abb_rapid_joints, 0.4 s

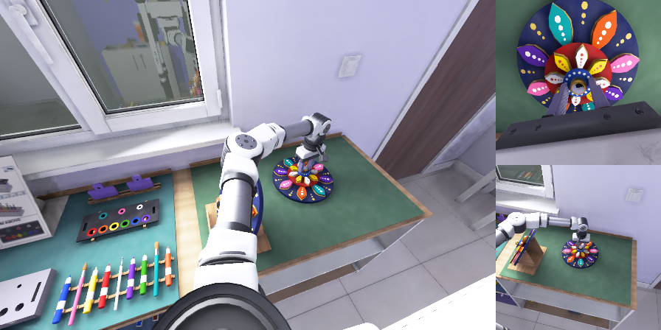R joints 14 91 104 59 82 79 -81, 726 -443 833, 1 1 -100, -16 99 1, 39. Torso joints 644. Base. Camera 247 -25 1438, 67 -22 -71, -31 -95 0
MoveAbsJ [13.9,91.3,104.2,59.0,82.0,78.8,-81.2], vmax, fine, tool0;
g_MoveTo 38.8;
Set_torso [643.8];
Set_base [0.0,0.0,0.0];

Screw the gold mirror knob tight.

MoveAbsJ [14.2,92.3,106.1,58.9,79.8,77.8,-138.3], vmax, fine, tool0;
g_MoveTo 16.8;
